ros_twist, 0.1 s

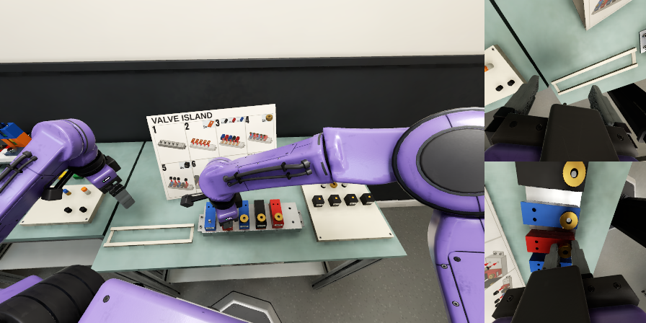R 344 124 78, 0 0 -100, -84 -54 0, 23. L 312 437 148, 0 0 -100, -32 -95 0, 92. Base. Head 14 49. Camera 127 20 609, 64 16 -75, 25 -97 0

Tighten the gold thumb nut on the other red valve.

right_twist: {linear: {x: 0.000, y: 0.000, z: 0.000}, angular: {x: 0.00, y: 0.00, z: 0.00}}
right_gripper: {position: 0.000}
left_twist: {linear: {x: 0.000, y: 0.000, z: 0.000}, angular: {x: 0.00, y: 0.00, z: 0.00}}
left_gripper: {position: 0.092}
cmd_vel: {linear: {x: 0.000, y: 0.000}, angular: {z: 0.00}}
head: {pan: 0.00, tilt: 0.00}
